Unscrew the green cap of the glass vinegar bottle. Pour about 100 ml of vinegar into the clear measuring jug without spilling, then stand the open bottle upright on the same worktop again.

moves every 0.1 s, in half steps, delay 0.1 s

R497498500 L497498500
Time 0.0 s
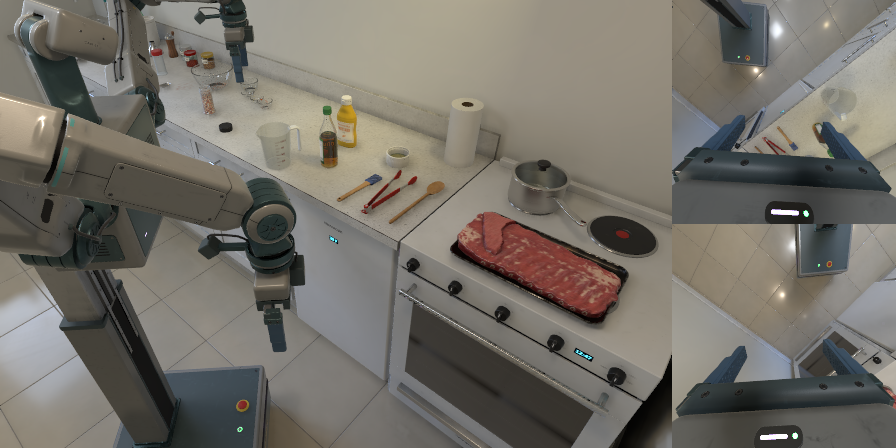C539 R474650371500600500495500600110e402547345 L431625569500600500495500600110e348578606

L500500497
L511506494495498497500
L528518488487496493500
L551532477476494489500
L573548470466490486500
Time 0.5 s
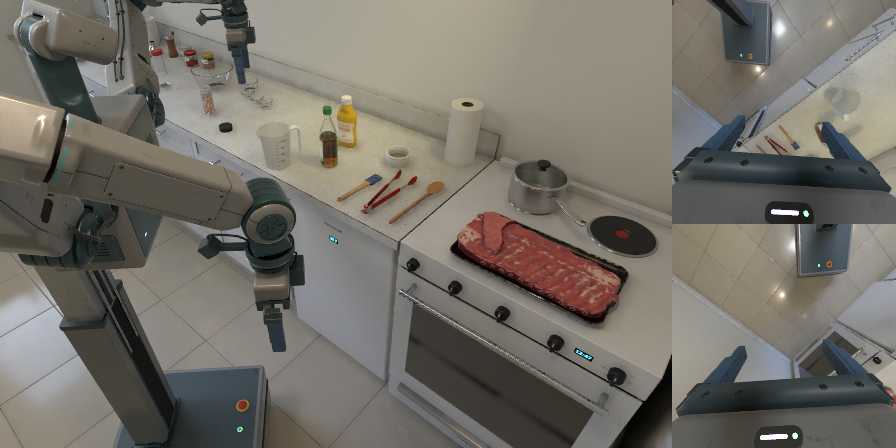C539 R474650370500600500495500600110e402547345 L433627568502600497494503600110e350579607

L591560460455484485500
L606568454445478482500
R499498498 L617574451437470481500
L622580451431462481500
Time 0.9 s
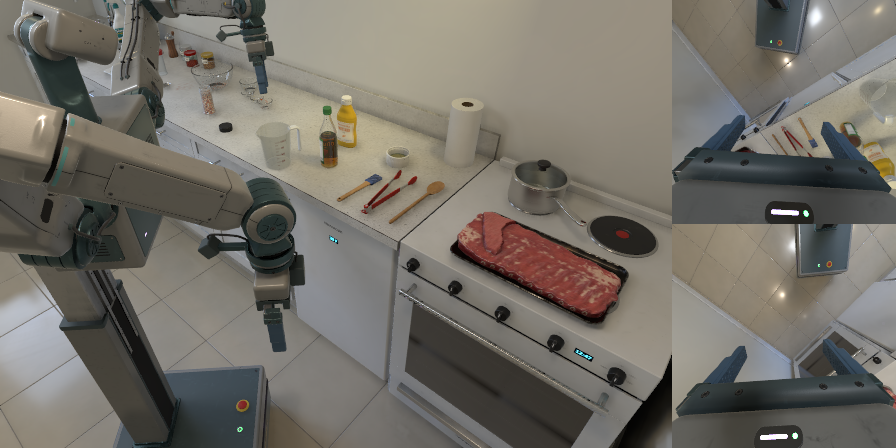C539 R474650371500600500495500600110e402547345 L448637562511595472487529595110e359589613

L623586458428454483500
L620590471426446487500
Re505500503 L614594489426440490500e526648523
L602598506429434495500e511654514
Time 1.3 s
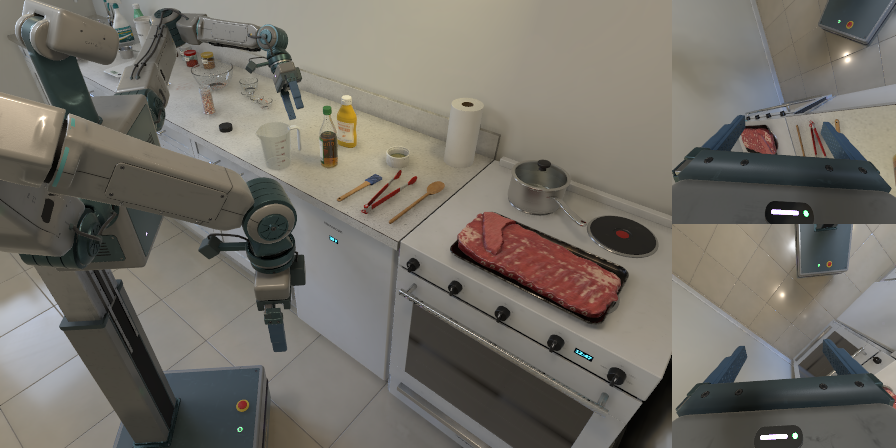C539 R474650371500600500495500600110e401547345 L470653554531574441470567568110e369611621

L588602524432432498500e495650504
L570604539440434502500
L550604547448438503500
L533596551457442504500
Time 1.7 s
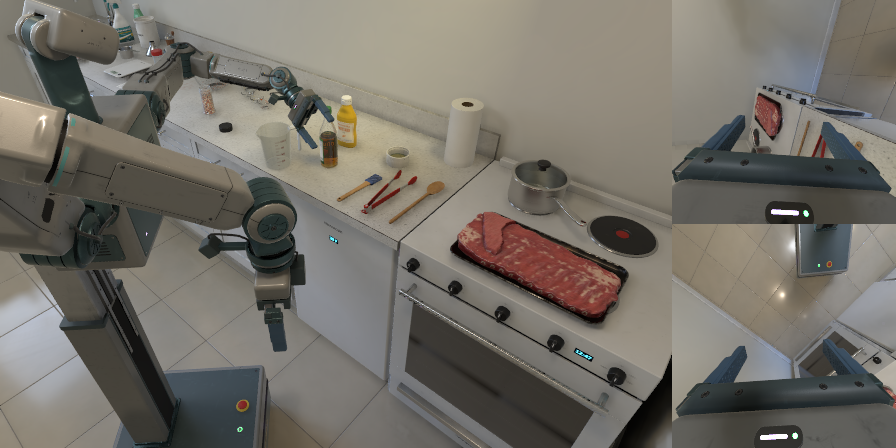C539 R474650371500600500495500600110e401547345 L487671558558546433453586518110e369637622

L519584546465450505500
L508568539474460506500
L501546527483474504500
L497524515491486502500
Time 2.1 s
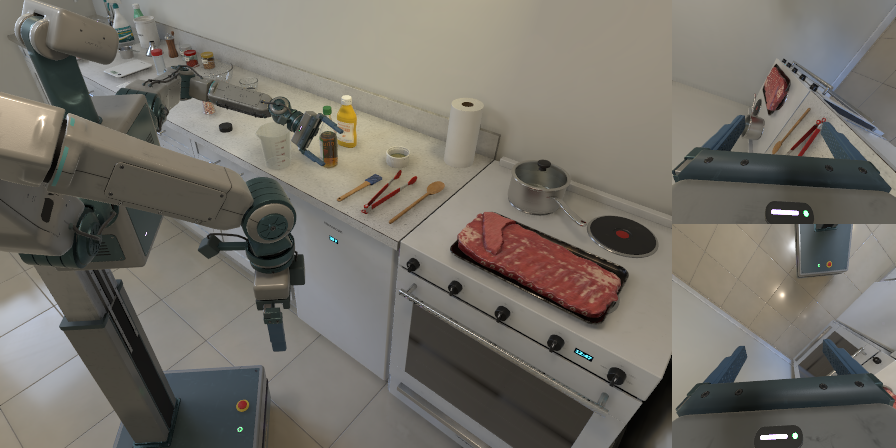C539 R474650371500600500495500600110e401547345 L493687566577533445451585482110e364653619

hold
hold
hold
hold
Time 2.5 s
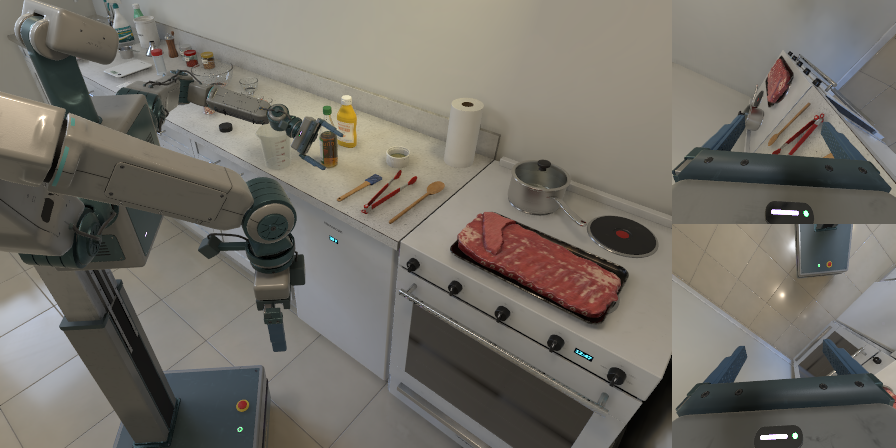C539 R474650371500600500495500600110e402547345 L493691568580532448451584476110e363655619

L497496500
L498496504502496499500
L500496510502490499500
L502498519502480496500
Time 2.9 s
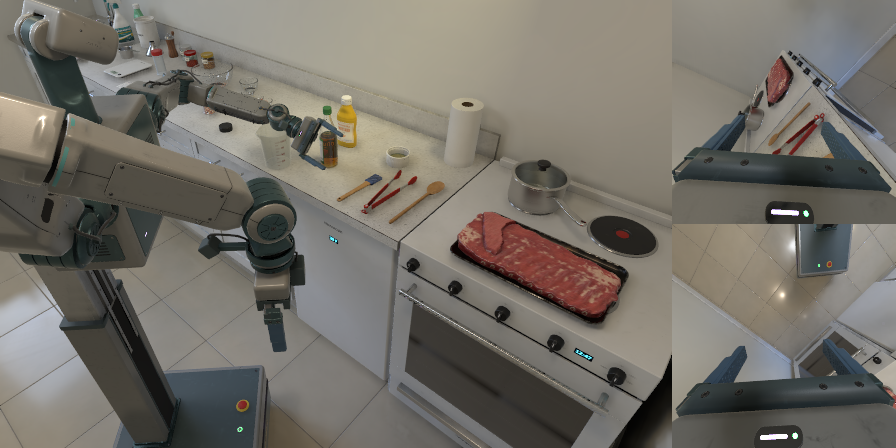C539 R474650371500600500495500600110e402547345 L493691568580532449451584476110e363655619

L502500529502472493500
L502502534498466488500
L499502537494462487500
L494502538486462486500
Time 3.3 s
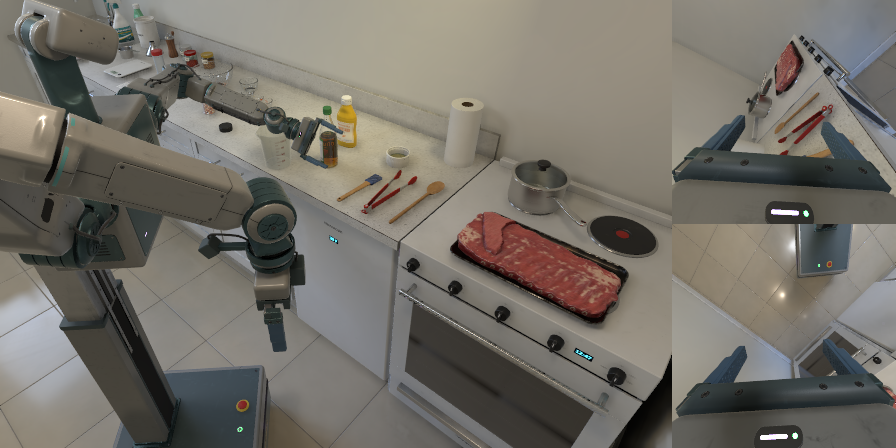C539 R474650371500600500495500600110e402547345 L494691573588529462459586470110e363650620

L492502535480464485500
L491500530476466486500
L490500526473468486500
L490500523472470484500
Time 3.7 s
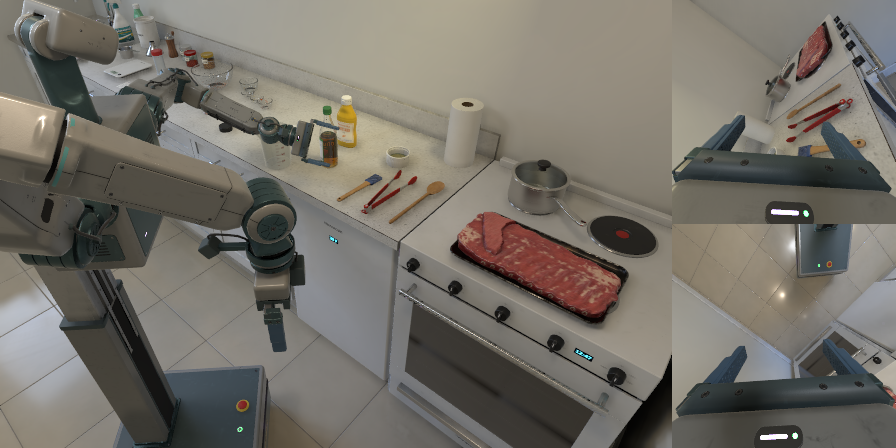C539 R474650371500600500495500600110e402547345 L494692579596518480475585453110e359655619

L490500523469472484500
L491500520469472484500
L489498519469472484500
L491498517471472482500
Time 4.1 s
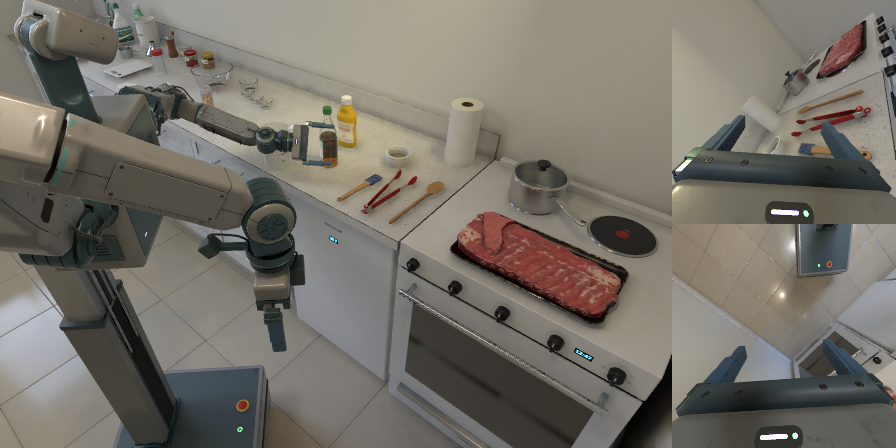C539 R474650371500600500495500600110e402547345 L492693583600506496493576435110e354668614

L491498517471472482500
L489500519472472484500
L488500517472472484500
L487502518472472484500
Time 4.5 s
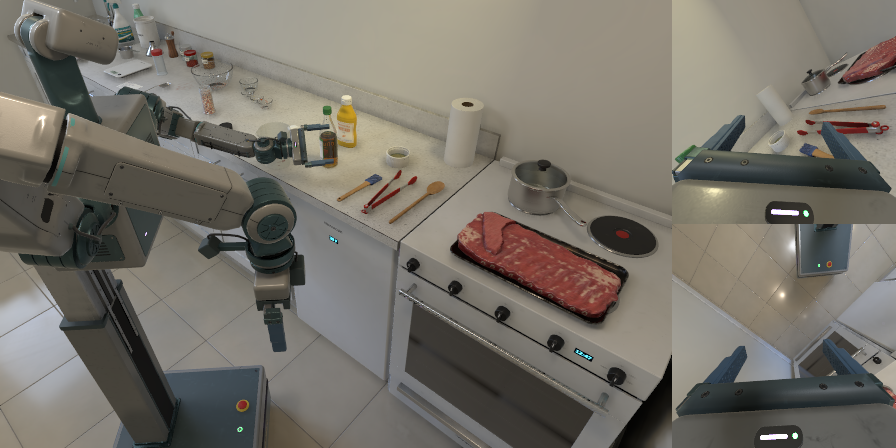C539 R474650371500600500495500600110e402547345 L491693587599497513513562423110e351682605

L485502517472470484500
L484502518473470483500
L484502518473470483500
L482504519473468483500
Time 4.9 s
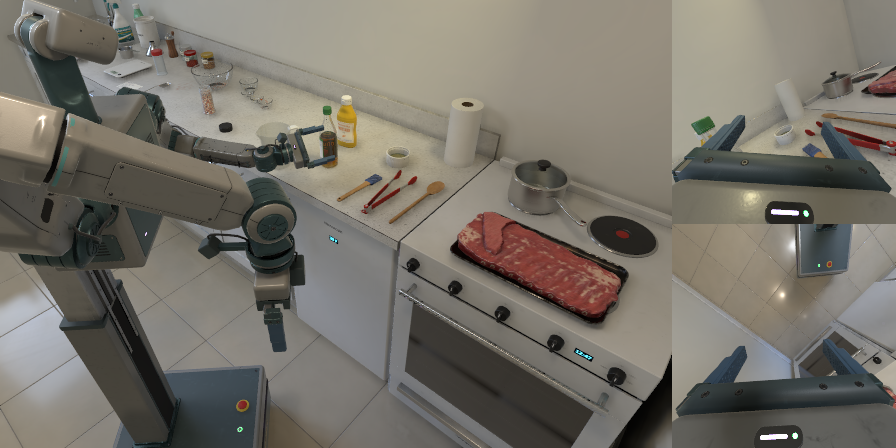C539 R474650371500600500495500600110e402547345 L489694590594491532532546417110e350695596

L481504521473468483500
L476506522475466484500
L475506523478466485500
L470510524478466485500
